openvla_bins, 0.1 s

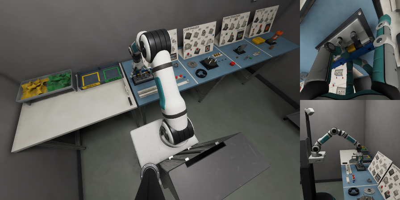R -100 -264 953, 4 39 92, -38 -84 38, 13, tips 0 -15 133, 99 -32 140, 9 11 132, -9 11 132, -98 -32 141. Base. Camera 783, 0 -50 -87

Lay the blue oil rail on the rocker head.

128 129 129 128 128 128 0 128 128 128 128 128 128 128 128 128 128 128 128 128 128 128 128 128 128
